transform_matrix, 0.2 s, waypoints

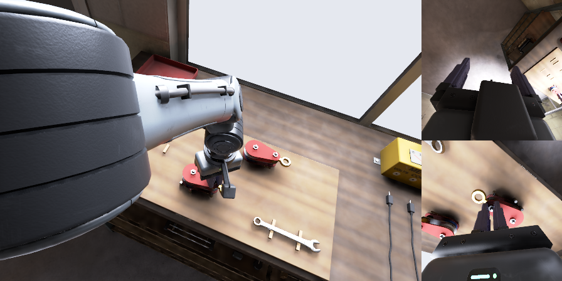R 178 -703 77, 0 -1 -100, -30 95 -1, 13. L 527 -7 349, 0 0 -100, 0 -100 0, 94. Camera -86 -631 632, 57 -10 -82, -5 -99 9
right matrix: -0.953 -0.303 0.001 0.178 -0.303 0.953 -0.013 -0.703 0.003 -0.012 -1.000 0.077; gripper: 0.013
left matrix: 1.000 0.000 0.000 0.527 0.000 -1.000 0.000 -0.007 0.000 0.000 -1.000 0.349; gripper: 0.094

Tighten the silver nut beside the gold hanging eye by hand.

right matrix: -0.978 -0.210 0.000 0.178 -0.210 0.978 -0.013 -0.703 0.003 -0.012 -1.000 0.077; gripper: 0.010
